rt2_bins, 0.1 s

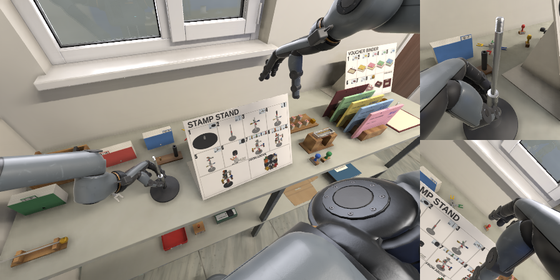R 420 -436 378, 0 0 -100, 100 0 0, 96, tips 17 -13 122, 29 106 124, 6 107 125, -18 107 121. L 501 -52 69, -29 -55 -79, -89 46 0, 13, tips 17 -32 123, 25 -63 125, 6 -61 124, -14 -43 56. Base. Camera 120 -40 621, 61 -35 -72, -49 -87 0

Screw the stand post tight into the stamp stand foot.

0 128 128 128 128 128 128 0 128 128 128 128 128 128 128 128 128 128 128 128 127 128 128 128 128 127 212 128 128 128 128 127 128 128 127 128 128 128 128 128 128 128
